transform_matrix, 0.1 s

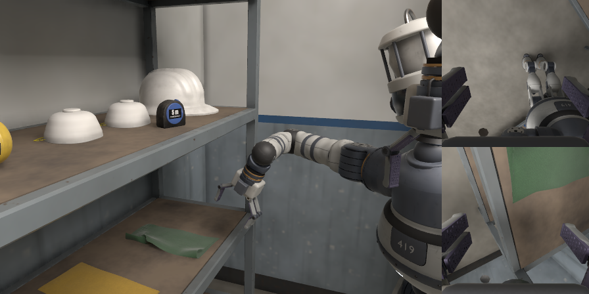R 320 -428 853, 25 -38 -89, 49 -74 45, 117. L 339 221 1134, 0 0 -100, 0 -100 0, 120. Camera 749 501 1309, -38 -90 -23, -92 39 0
right matrix: 0.835 0.491 0.250 0.320 0.551 -0.744 -0.379 -0.428 0.000 0.454 -0.891 0.853; gripper: 0.117
left matrix: 1.000 0.001 0.001 0.339 0.001 -1.000 -0.001 0.221 0.001 0.001 -1.000 1.134; gripper: 0.120

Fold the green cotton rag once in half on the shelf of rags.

done
